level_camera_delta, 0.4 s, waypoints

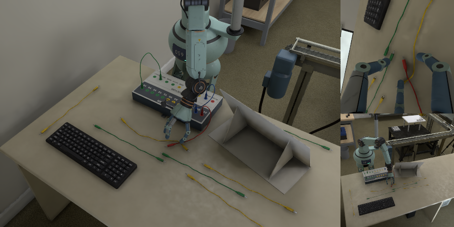R -2 1083 924, -43 77 -48, 48 64 60, 74, tips 0 -26 147, 46 30 149, -41 35 149. Base. Camera 1147, 0 71 70, 100 0 0

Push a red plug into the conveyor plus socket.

R498484498518455488463t500500500i477484498m519478498 B500500500
